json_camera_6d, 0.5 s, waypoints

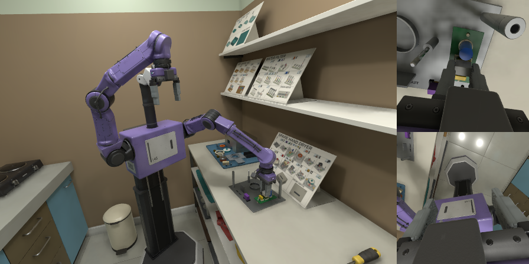R -127 -133 737, 9 95 30, -71 27 -65, 94. L 358 319 958, 9 95 30, 35 25 -90, 27. Base. Camera 682, -8 -95 -30
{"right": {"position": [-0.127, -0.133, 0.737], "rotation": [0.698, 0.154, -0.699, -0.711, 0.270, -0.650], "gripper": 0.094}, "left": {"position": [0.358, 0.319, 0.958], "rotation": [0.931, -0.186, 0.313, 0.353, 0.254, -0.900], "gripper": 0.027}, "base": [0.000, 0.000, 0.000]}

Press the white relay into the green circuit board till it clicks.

{"right": {"position": [-0.126, -0.132, 0.736], "rotation": [0.698, 0.153, -0.700, -0.710, 0.271, -0.649], "gripper": 0.094}, "left": {"position": [0.359, 0.336, 0.963], "rotation": [0.931, -0.193, 0.310, 0.353, 0.257, -0.900], "gripper": 0.000}, "base": [0.000, 0.000, 0.000]}
